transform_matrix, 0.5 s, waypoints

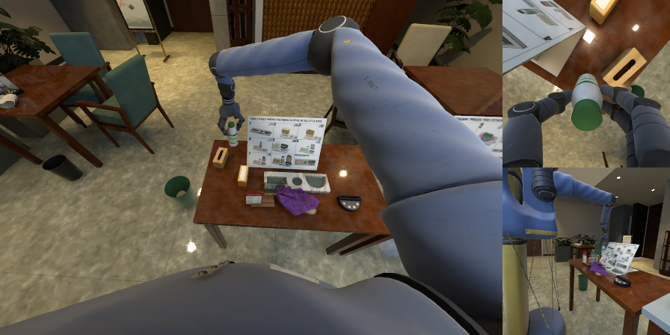R 872 171 937, 1 -1 -100, -52 85 -1, 45, tips 0 -35 176, 15 32 178, -15 34 178. Base. Camera 133 4 1585, 59 5 -80, 8 -100 0
matrix: -0.851 -0.525 0.008 0.872 -0.525 0.851 -0.008 0.171 -0.003 -0.011 -1.000 0.937; gripper: 0.045; thumb: 0.000 -0.035 0.176; index: 0.015 0.032 0.178; middle: -0.015 0.034 0.178
base: 0.000 0.000 0.000

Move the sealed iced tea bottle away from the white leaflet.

matrix: -0.846 -0.533 0.004 0.774 -0.533 0.846 -0.009 0.177 0.002 -0.010 -1.000 0.998; gripper: 0.031; thumb: 0.000 -0.011 0.168; index: 0.015 0.015 0.173; middle: -0.015 0.015 0.173
